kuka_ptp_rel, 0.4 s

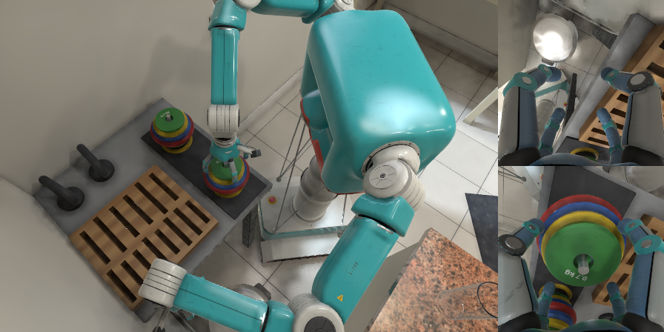R joints 121 13 -108 88 122 -55 66, 385 66 880, 2 2 -100, 95 30 2, 109, tips 0 -61 123, 61 0 123, 0 62 124, -61 0 123. L joints 52 59 -35 83 -107 101 48, 519 410 859, 0 0 -100, 93 38 0, 66, tips 0 39 123, 39 0 123, 0 -39 123, -39 0 123. Torso joints 379. Base. Camera 382 499 1670, -7 -47 -88, -99 11 2

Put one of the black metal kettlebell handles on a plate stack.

R: PTP_REL {A1 1.66, A2 2.16, A3 3.33, A4 -1.03, A5 2.57, A6 -5.15, A7 -1.90}
R: GRIP(109.1)
